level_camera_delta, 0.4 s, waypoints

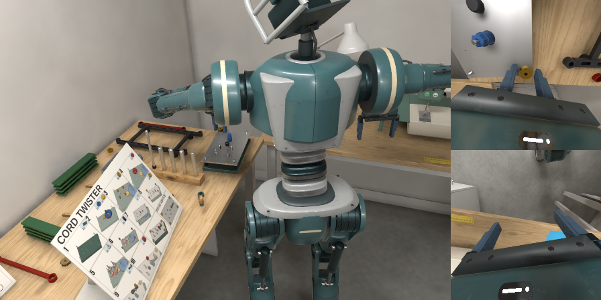R 508 758 1192, 0 100 0, -100 0 -3, 110. L -80 803 1391, 1 100 1, -84 0 54, 36. Base. Camera 869, -4 55 83, 100 7 0

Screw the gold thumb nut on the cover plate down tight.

L500500500500460500500 B500500500
